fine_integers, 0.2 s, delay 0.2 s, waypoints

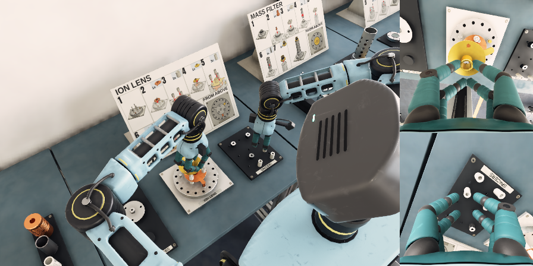R 431 -258 54, 0 0 -100, -57 82 0, 23, tips 18 -20 131, 19 20 131, -19 20 131, -19 -20 131. L 440 19 147, -2 1 -100, 14 -99 -1, 16, tips 19 16 131, 19 -16 131, -19 -5 127, -19 8 127. Base. Camera 11 264 892, 54 -34 -77, -57 -82 -4
43082,-25763,5365,9420,-29963,-11,2337,1846,-1979,13076,1857,1978,13082,-1857,1989,13098,-1857,-1975,13074,44028,1887,14748,-31215,-2206,230,1616,1890,1637,13054,1857,-1599,13079,-1857,-487,12686,-1857,750,12727,0,0,0

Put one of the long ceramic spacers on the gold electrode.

43047,-25762,5329,9422,-29973,26,2332,1845,-1984,13073,1857,1949,13075,-1857,1923,13074,-1857,-1893,13046,44663,-31,13574,-31343,-449,139,225,1878,610,12633,1857,71,12417,-1857,72,12382,-1857,175,12447,5,86,5
